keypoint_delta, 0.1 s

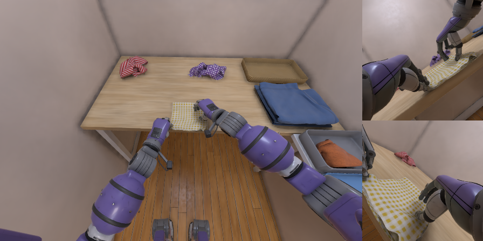R 87 491 395, -18 90 39, -37 -43 83, 30, tips 15 24 124, 23 69 125, 6 69 125, -10 40 66. L -54 492 322, 18 74 65, -19 67 -72, 0, tips 13 -41 126, 25 -49 125, 6 -49 125, -10 -43 56. Base. Head 0 54. Camera 1317, 0 81 58, 100 0 0

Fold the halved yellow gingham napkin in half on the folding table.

R500497500502502496498498504t499497501i500500500m500500500r500500500 L500497498t502501499i500492501m500492500r500501504
